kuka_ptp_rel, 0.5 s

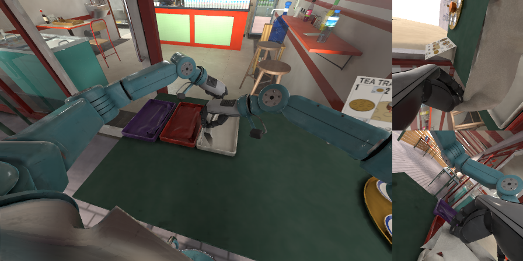R joints 89 5 -87 73 115 -39 -44, 483 174 185, 2 37 -93, -7 93 36, 0, tips 16 43 123, 23 53 125, 3 54 125. L joints 75 43 -60 83 76 -51 -56, 663 217 183, 59 14 -79, -23 97 0, 0, tips 12 -48 121, 22 -56 125, 4 -58 125. Torso joints 297. Base. Head 28 46. Camera 143 38 533, 61 33 -72, 47 -88 0

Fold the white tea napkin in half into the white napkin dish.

R: PTP_REL {A1 -4.40, A2 -7.40, A3 5.22, A4 -14.49, A5 1.17, A6 0.17, A7 -8.78}
L: PTP_REL {A1 -1.76, A2 -1.65, A3 1.60, A4 -8.52, A5 1.51, A6 7.40, A7 -12.64}
